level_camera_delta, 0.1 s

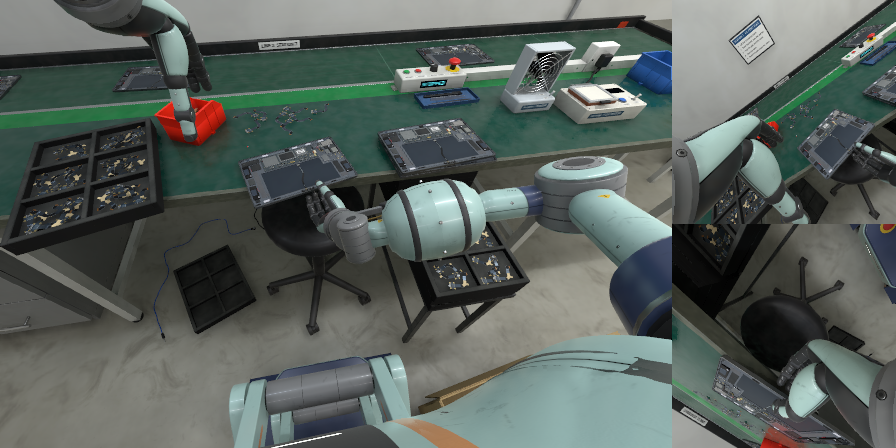R -36 463 448, -41 -9 91, -4 100 9, 20, tips 15 29 124, 21 65 126, 4 65 125, -12 65 122. L -181 193 341, 0 100 0, 17 0 -99, 96, tips 15 12 123, 21 -106 124, 4 -106 125, -13 -107 122. Camera 466, 0 80 60, 100 0 0

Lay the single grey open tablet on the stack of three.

R496500511500500500501t500500500i500500499m500500500r500500500 L500500500
